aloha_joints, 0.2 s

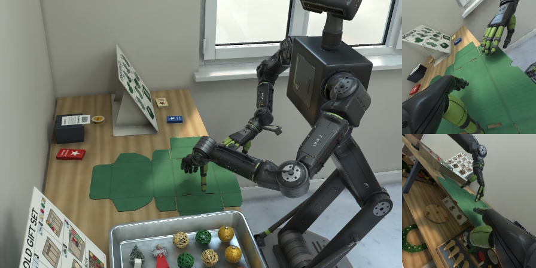R joints 2 55 -67 128 -40 -40 76, 296 -99 783, 35 22 -91, 77 48 42, 72, tips 20 49 121, 24 132 109, 4 139 114, -15 134 108, -35 117 92. L joints 50 31 -61 87 80 -63 -42, 477 65 831, 0 0 -100, -13 99 0, 96, tips 15 12 123, 21 -106 124, 4 -106 125, -13 -107 122, -28 -104 102. Torso joints 441. Base. Camera 737 1356 1791, -17 -84 -51, -98 19 2
[0.865, 0.547, -1.060, 1.513, 1.394, -1.107, -0.737, 1.00, 0.015, 0.012, 0.123, 0.021, -0.106, 0.124, 0.004, -0.106, 0.125, -0.013, -0.107, 0.122, -0.028, -0.104, 0.102, 0.042, 0.956, -1.176, 2.235, -0.696, -0.695, 1.323, 0.75, 0.020, 0.049, 0.121, 0.024, 0.132, 0.109, 0.004, 0.139, 0.114, -0.015, 0.134, 0.108, -0.035, 0.117, 0.092, 0.441, 0.000, 0.000, 0.000]

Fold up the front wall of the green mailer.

[0.865, 0.541, -1.060, 1.499, 1.400, -1.106, -0.756, 1.00, 0.015, 0.012, 0.123, 0.021, -0.106, 0.124, 0.004, -0.106, 0.125, -0.013, -0.107, 0.122, -0.028, -0.104, 0.102, 0.042, 0.953, -1.175, 2.229, -0.698, -0.692, 1.323, 0.75, 0.020, 0.048, 0.121, 0.024, 0.133, 0.108, 0.004, 0.139, 0.115, -0.015, 0.134, 0.108, -0.035, 0.118, 0.091, 0.441, 0.000, 0.000, 0.000]
